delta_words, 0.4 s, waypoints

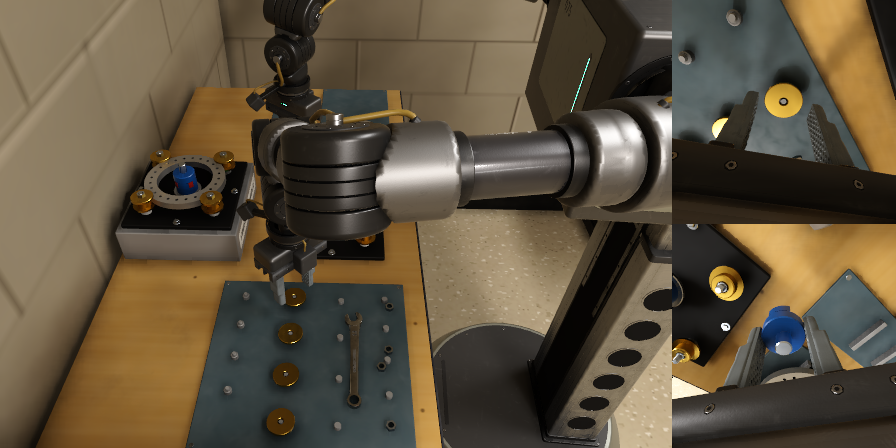R -83 635 924, 0 100 0, -78 0 63, 39. L -70 690 585, -1 100 0, 73 0 68, 50. Base. Camera 727, 0 68 73, 100 0 0

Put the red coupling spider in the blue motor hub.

R right 40 up 2 near 66 cw 28 close 39 L right 0 tipaway 0
